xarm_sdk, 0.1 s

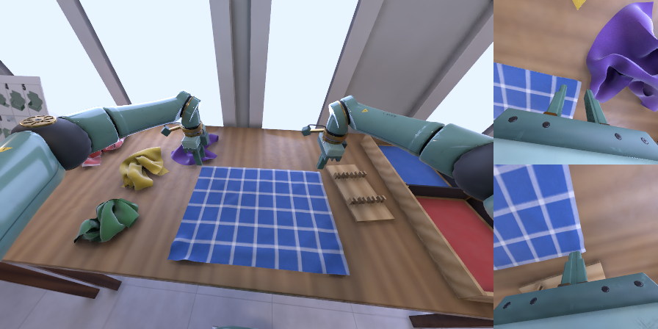R 643 -227 57, 0 0 -100, 100 1 0, 0. L 642 224 57, 0 0 -100, 100 0 0, 34. Base. Head 5 45. Camera 191 7 494, 70 6 -71, 9 -100 0
right.set_servo_cartesian([642.6, -226.8, 57.4, -179.9, -0.1, 90.3])
right.set_gripper_position(0)
left.set_servo_cartesian([641.8, 223.7, 57.1, 180.0, 0.0, 90.1])
left.set_gripper_position(263)
base.move(0.0, 0.0, 0.0)
head.move(4.9, 45.1)

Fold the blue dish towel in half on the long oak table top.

right.set_servo_cartesian([644.9, -228.2, 48.7, -179.6, -0.1, 90.0])
right.set_gripper_position(211)
left.set_servo_cartesian([642.6, 223.1, 47.9, 180.5, 0.0, 90.1])
left.set_gripper_position(273)
base.move(0.2, 0.0, 0.0)
head.move(5.0, 45.2)
